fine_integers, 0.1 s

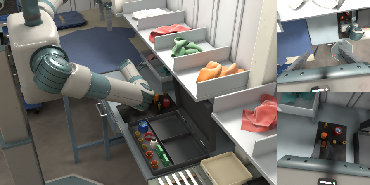R 597 175 40, 50 0 -87, 0 -100 0, 23. L 439 407 417, 0 0 -100, 0 -100 0, 128. Base. Camera 7 -1286 1191, 28 77 -58, 94 -35 -2
59696,17476,4028,30353,71,8095,2306,43881,40742,41671,31398,2,-30,12800,0,0,0

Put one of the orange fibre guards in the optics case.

59671,17484,4508,30349,73,8077,1796,43883,40721,41674,31398,2,-26,12800,8,3,2
